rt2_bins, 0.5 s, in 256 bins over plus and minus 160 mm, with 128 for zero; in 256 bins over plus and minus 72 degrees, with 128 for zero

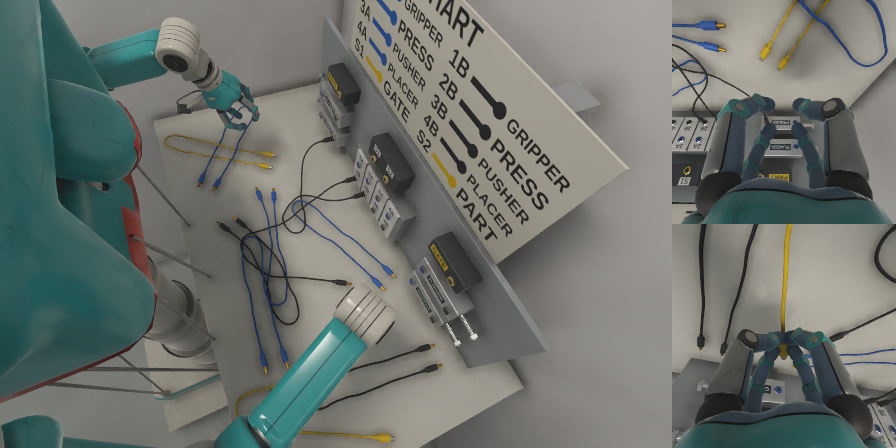R 388 -249 79, 15 7 -99, 41 90 12, 8, tips 0 -8 121, 7 0 122, 0 13 124, -15 0 124. L 332 280 162, 43 -1 -90, -64 70 -31, 31, tips 0 22 123, 22 0 123, 0 -22 123, -22 0 123. Base. Camera 237 -331 764, 26 40 -88, 91 -40 9

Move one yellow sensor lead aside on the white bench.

0 149 56 142 128 126 94 255 128 128 128 128 128 128 128 128 128 128 128 128 128 128 128 128 128 128 192 128 128 128 128 128 128 128 128 128 128 128 128 128 128 128
